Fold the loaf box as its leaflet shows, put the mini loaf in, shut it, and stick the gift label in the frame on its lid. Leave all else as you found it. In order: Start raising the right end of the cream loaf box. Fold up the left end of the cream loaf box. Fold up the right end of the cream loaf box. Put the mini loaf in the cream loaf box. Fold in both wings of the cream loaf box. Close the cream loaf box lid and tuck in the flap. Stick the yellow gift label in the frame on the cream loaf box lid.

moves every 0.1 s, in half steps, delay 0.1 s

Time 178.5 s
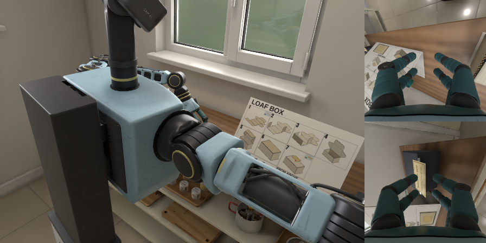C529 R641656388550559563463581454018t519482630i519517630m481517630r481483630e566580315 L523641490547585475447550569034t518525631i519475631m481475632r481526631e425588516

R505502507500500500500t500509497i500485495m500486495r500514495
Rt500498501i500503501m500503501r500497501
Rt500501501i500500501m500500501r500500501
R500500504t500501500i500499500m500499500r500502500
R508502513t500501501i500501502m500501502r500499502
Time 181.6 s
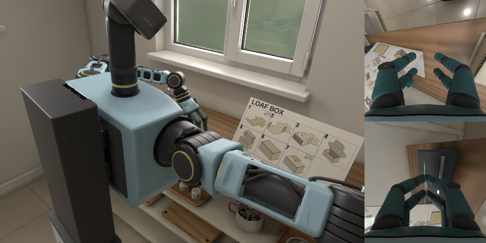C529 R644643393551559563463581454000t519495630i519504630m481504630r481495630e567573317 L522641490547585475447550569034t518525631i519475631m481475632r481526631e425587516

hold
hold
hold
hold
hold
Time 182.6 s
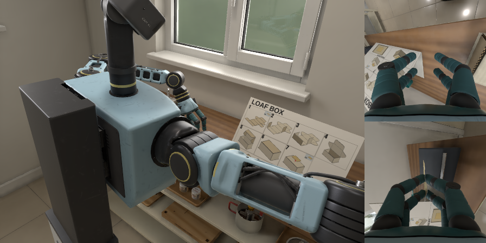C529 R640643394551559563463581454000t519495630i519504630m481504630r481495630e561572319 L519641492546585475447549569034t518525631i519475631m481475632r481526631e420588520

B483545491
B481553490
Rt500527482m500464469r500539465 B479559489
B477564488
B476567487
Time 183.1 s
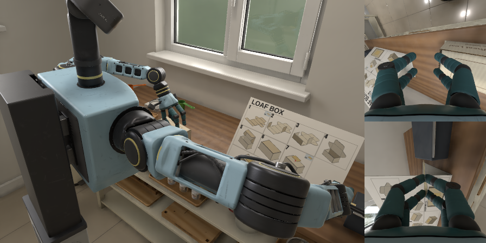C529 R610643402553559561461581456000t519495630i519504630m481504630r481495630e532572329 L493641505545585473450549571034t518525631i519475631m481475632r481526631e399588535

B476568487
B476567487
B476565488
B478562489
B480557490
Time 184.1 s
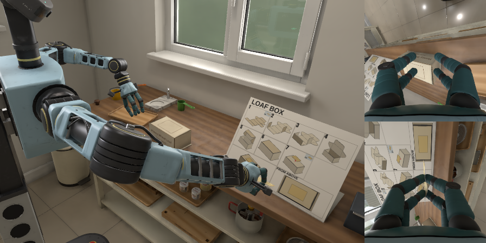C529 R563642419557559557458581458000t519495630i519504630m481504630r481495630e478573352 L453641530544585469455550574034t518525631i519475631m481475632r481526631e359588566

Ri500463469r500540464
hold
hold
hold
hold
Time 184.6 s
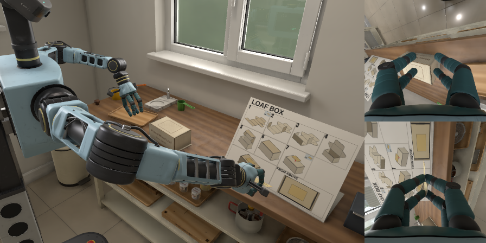C529 R563643418557559557458581459000t519495630i519504630m481504630r481495630e477573353 L453641529543585470455549574034t518525631i519475631m481475632r481526631e358588567

hold
hold
hold
R475498531 L535500504498498502500t500494500i500505500m500506500r500494500
R452496558498500502500 L563502509498496502500r500489500
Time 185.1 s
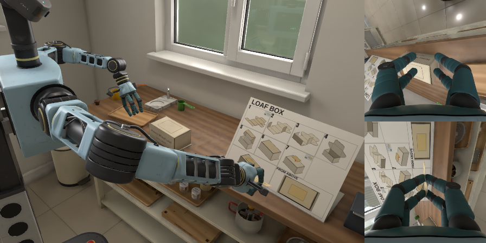C529 R562642420558559557458581459000t519495630i519504630m481504630r481495630e477572353 L455641530543585469455550574030t518522631i519477631m481477632r481524631e359588567

R451496562 L566502510496496502500t500494500i500506500m500506500r500494500
L543500507t500494500i500506500m500506500r500494500
Re505492507 Li500505500r500496500
Lt500496499i500506498m500507498r500493498
Re497510494 Lt500490496i500516494m500516494r500483494
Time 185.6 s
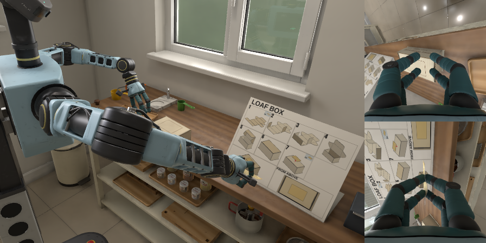C529 R557642427557560556457580458000t519495630i519504630m481504630r481495630e479566356 L462641531542585469453550573014t518515631i519485631m481486631r481514631e367589567

Lt501500500i500501500m500501500r500499500
Re497512494 Lm500497501r500503501
Lt500505502
R496498500e497512492 L498500500
R482498518e497524490 L518502502500498502500t500497499i500504499m500504499r500497499
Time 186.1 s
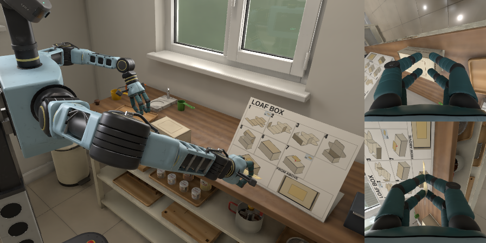C529 R557642427557560556457580458000t519495630i519504630m481504630r481495630e478568355 L462641531543585469453550573013t518515631i519485631m481486631r481514631e367589567

R460500553498500502500e496548484 L555504508498496502500t500487495i500519492m500519492r500481492
R436504588496500502500e496578482 L592506511496494504500t500495500i500504500m500504500r500496500
R422504608e488634481 L618506514496492504500t500492497i500512495m500512495r500488495
R416504609496500504500e479680490 L626508513496492504500t500502502i500496503m500497503r500504503
R416502607496500504500t500526482m500464468r500540462e477692513 L630510513496492504500t500493497i500511495m500511495r500489495
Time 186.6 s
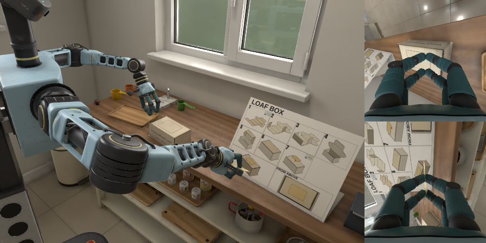C529 R545643444556562554455578457000t519495630i519504630m481504630r481495630e476585352 L481643533540586468449550570000t519508630i519494629m481493630r481507629e384590563

R416500609496500504500 L628512511496492504500t500503502i500496502m500497502r500503502
R415496617496498504500 L628512509496492504500t500502501i500496502
R418492624 L605512506498492502500
R418488624496500502500 L567508502r500502501
R415488621496500502500 L530504498500496500500
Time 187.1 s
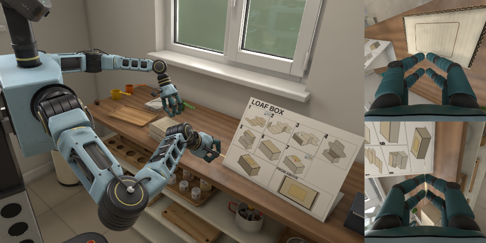C529 R530643466554565553453576455000t518495629i519504630m481504630r481495630e476614363 L502645535539586467444550566003t519510631i519491631m481491631r481509631e406592550

R413490617496500502500 Lm500499500
R415494613496500502500 L500498500
R418496610498500504500
R420498608496500504500
R418500610
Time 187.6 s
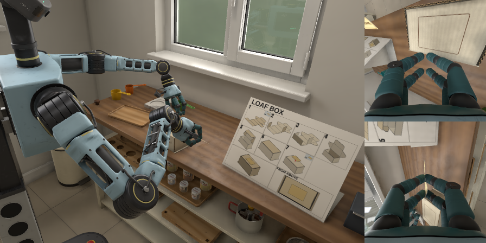C529 R516643485553568551451574453000t518495629i519504630m481504630r481495630e478628384 L503645535539586468444550566003t519510631i519490631m481490631r481509631e408592548

R416498610496500504500e493540626
R414496611e485532629
R413496613496500504500
R415500613
R415502615496498504500
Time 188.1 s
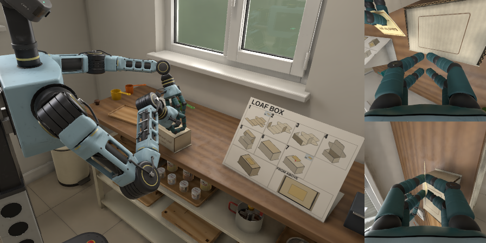C529 R500643507551570549449571451000t518495629i519504630m481504630r481495630e476634409 L503645535539586468444550566003t519510631i519490631m481490631r481509631e408592548

R417504612
R428502591498500502500
R452500558498500502500
hold
hold
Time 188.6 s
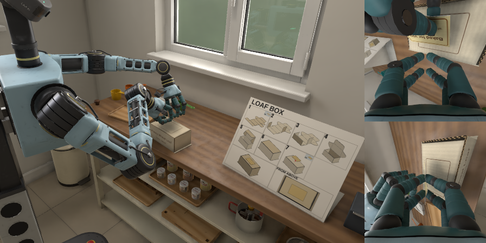C529 R488643523550572547448569450000t518495629i519504630m481504630r481495630e471633426 L502645535539586468444550566003t519510631i519490631m481490631r481509631e408592548

hold
Rt500525484
hold
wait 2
R502500498
hold
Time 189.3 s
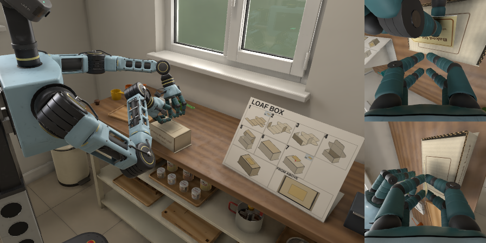C529 R488643523550572548448569450000t518495629i519504630m481504630r481495630e471633426 L502645535539586468444550566003t519510631i519490631m481490631r481509631e408592548

hold
hold
L496498496
hold
hold
R500522502 L494508497
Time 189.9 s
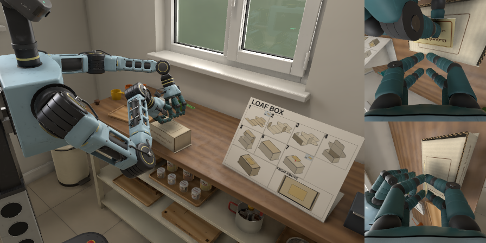C529 R488643523550572548448569450000t518495629i519504630m481504630r481495630e471633426 L502645535539586468444550566003t519510631i519490631m481490631r481509631e408592549

R501544506e487512495 L491518495
R501556506 L491518495
R499550506
R498532502
hold
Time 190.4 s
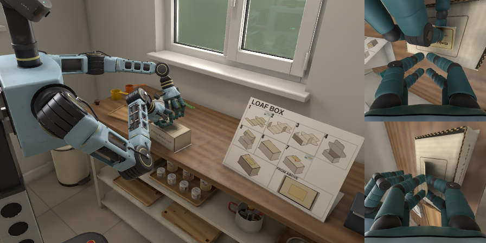C529 R488652525550572548448569450000t518495629i519504630m481504630r481495630e469635425 L501648534539586468444550566003t519510631i519490631m481490631r481509631e407593549

R498506498
hold
hold
hold
R498496498 L489508491
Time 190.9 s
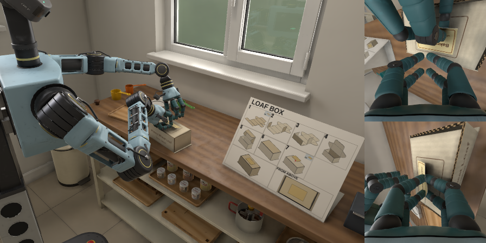C529 R488653525550572548448569450000t518495629i519504630m481504630r481495630e469635425 L501648534539586468444550566003t519510631i519490631m481490631r481509631e407593549

L482518486
L482528486
L489530493
L496528496
L500526498
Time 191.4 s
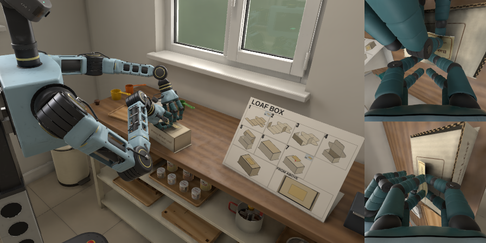C529 R488652525550572548448569450000t518495629i519504630m481504630r481495630e469635425 L499652533539586468444550566003t519510631i519490631m481490631r481509631e405596550

hold
Lt500502501
Lt500504502
Lt500505503
Lt500506503
Lt500507503
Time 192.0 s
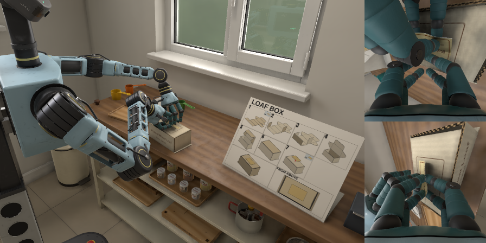C529 R488652525550572548448569450000t518495629i519504630m481504630r481495630e469635425 L499654533539586468444550566000t519506629i519490631m481490631r481509631e405597550

Lt500508504
Lt500509504
Lt500510504r500501500
Lt500510504
Rt500519489i500470479m500470477r500533473 Lt500511504
R500492498t500507497i500489494m500489494r500513493 Lt500512504
R500488498t500499500i500501500m500501500r500499500
R500486498t500497500i500503500m500503500r500497500 L498508498t500513504
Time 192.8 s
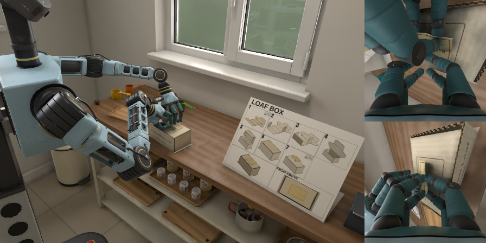C529 R488652525550572548448569450000t518495630i519505630m481505630r481494630e469635425 L499653533539586467444550566000t519507630i519490631m481490631r481510631e405597550

Rt500495500i500504500m500505500r500495500 Lt500513505e502496500
R493492493t500492500i500507500m500508500r500492500 L498508498t500514505
R488494487t500493501i500508500m500507500
R482494484t500496501i500506501m500505499r500495501 Lt500515505
R478494480
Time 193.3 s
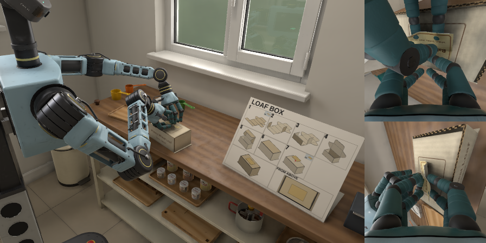C529 R488651524550572548448569450012t518486630i519514631m481516632r481487630e469635424 L499653533539586467444551566001t519507630i519490631m481490631r481510631e405595550

R471494477 Lt499515504
R469492473i500499500 Lt499513504
R466482466i500499500m500499499
R465468462m500499499 Lt499513504
R463446462m500498500
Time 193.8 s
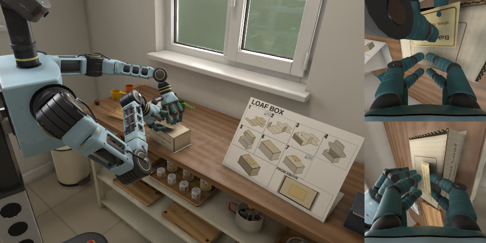C529 R482649519550572548448569450013t518485631i519515631m481517630r481485631e469636421 L499653532539586467444551566003t519509631i519490631m481490631r481510631e406595550

R466432466
R475442477
Lt500514504
Rm500499500
hold
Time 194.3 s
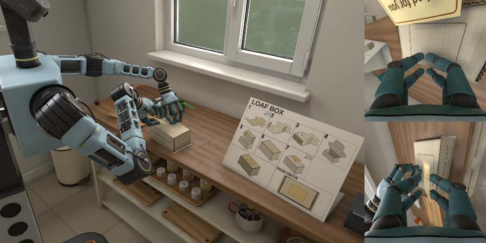C529 R477639514550572548448569450013t518485631i519515631m481515631r481485631e470636422 L499653532539586467444551566003t518509631i519490631m481490631r481510631e406595550

Rm500499501
hold
hold
Lt500515504
hold
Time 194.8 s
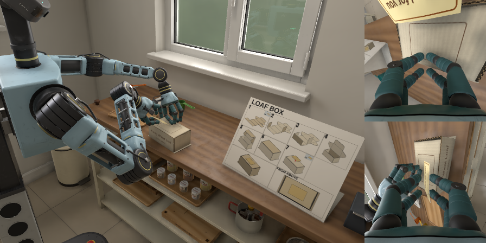C529 R477639514550572548448569450013t518485631i519515631m481514631r481485631e470636422 L499653532539586467444551566003t519509631i519490631m481490631r481510631e406595550

R502500502
Re494504501
hold
Rm500501500
hold
hold
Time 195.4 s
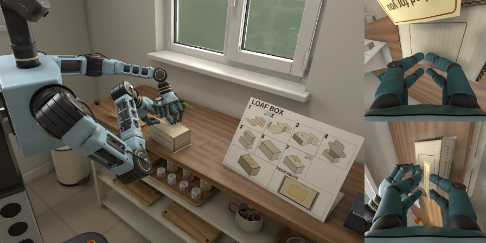C529 R477639514550572548448569450013t518485631i519515631m481515631r481485631e469636422 L499653532539586467444551566003t519509631i519490631m481490631r481510631e406595550

Rm500500499
hold
L498506504504498500500t499515503
L499490512506496503500
L497470525513494509500t499524502i500492500m500492500r500508500
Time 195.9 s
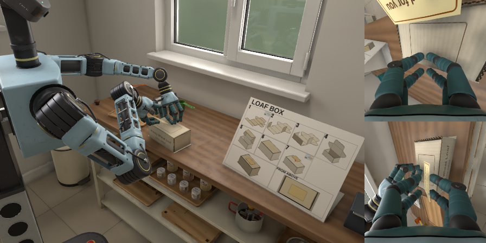C529 R477639514550572548448569450013t518485631i519515631m481515631r481485631e469636422 L499653533539586468443550566005t518512631i519490631m481490631r481510631e405595550

L491448543520490516500t500526501i500490500m500490500r500509500
L486440550527486521500t500521500
L488448538531482525500t501503499
Rm500501501 L494468517534480528500t501488499r500502500
L504488496536480528500t500484499
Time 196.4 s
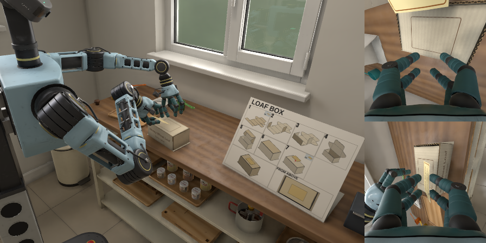C529 R477639514550572548448569450013t518485631i519515631m481515631r481485631e469636422 L498645540529595485432531566035t519532632i519481631m481481631r481519631e408587549

L512502479536480528500t500488499
L517510460536480528500
Rm500499500 L520512449531470525500
L515510458518440518500
L509504475507406507500e532498444
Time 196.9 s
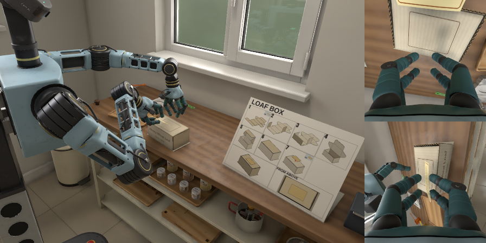C529 R477639514550572548448569450013t518485631i519515631m481516631r481485631e469636422 L501646535513599507420507560023t518520631i519480631m481480631r481519631e420584535

L503502492498380498500e513498472
L498500498495370493500e507496489
L498500500493366491500e504500496
L498498500491364491500e504500496
R498500498 L498500500491364491500
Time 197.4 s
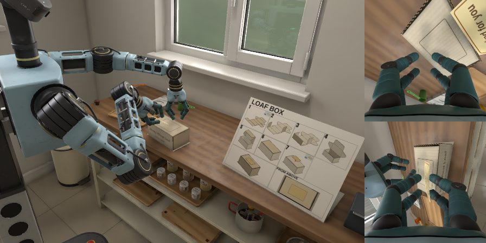C529 R477639514550572548448569450013t518485631i519515631m481515631r481485631e469636422 L503647534505599513403508476023t518520631i519480631m481480631r481519631e422584531

R505504505500502498500t500501500i500498499m500497499r500502499 L498498500491364491500
R523524527499512494500t500508497i500487495m500486495r500513495 L496498498491364491500
R542540549501520490500t500517492i500474486m500473486r500526486 L496498498491364491500
R553546560501518490500t500523487i500466478m500467478r500534478 L496498498491362491500e502498500
R551542556t500515491i500477485m500476483r500525483 L496498500491362493500e503496494
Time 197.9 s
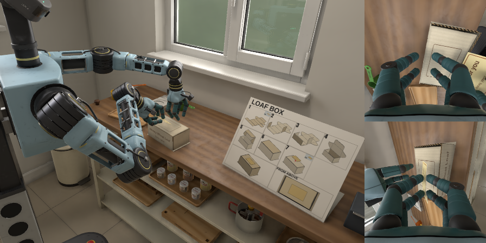C529 R482644520556571544446571454000t518493628i519504627m481505628r481494628e468635426 L503647536500600508460508409023t518520631i519480631m481480631r481519631e422584532

R537536538t500508496i500487493m500484491r500517491 L496498498491362493500
R522528520t500506498i500490496m500488494r500513494 L496498498493376493500
R511518507i500490495r500513493 L496498496495412495500
Rm500487493
Rt500506497i500491495m500488493r500512493
